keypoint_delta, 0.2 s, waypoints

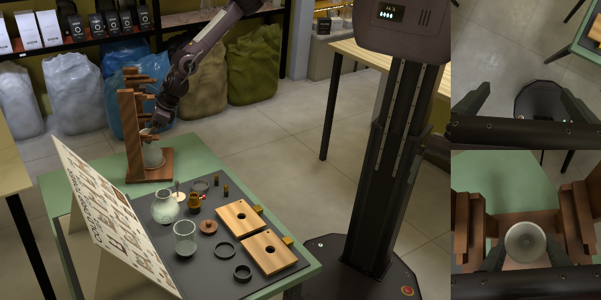R -262 740 1196, -50 87 -5, -10 1 100, 57. L 494 611 745, -22 94 -26, -77 -1 64, 110. Base. Camera 866, 0 56 83, 100 0 0

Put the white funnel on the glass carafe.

R500504498500500506500500494 L499499499503502502503502502 B500500500
